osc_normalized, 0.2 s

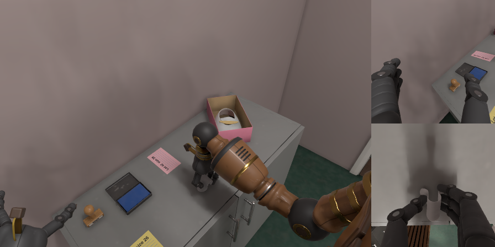R 546 -193 31, 0 0 -100, 4 -100 0, 22, tips 0 -21 145, 23 17 146, 0 19 146, -23 17 146. L 666 256 276, 83 -46 -31, -55 -74 -39, 126, tips 0 76 145, 23 -74 147, 0 -74 147, -23 -74 147. Camera 190 206 788, 55 -50 -67, -70 -71 -5

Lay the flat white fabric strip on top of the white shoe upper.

[0.016, -0.028, 0.111, 0.000, 0.000, 0.000, 0.66, 0.000, 0.000, 0.000, 0.000, 0.000, 0.000, 0.000, 0.000, 0.000, 0.000, 0.000, 0.000, 0.000, 0.000, 0.000, 0.000, 0.000, 0.000, -1.00, 0.000, 0.000, 0.000, 0.000, 0.000, 0.000, 0.000, 0.000, 0.000, 0.000, 0.000, 0.000]
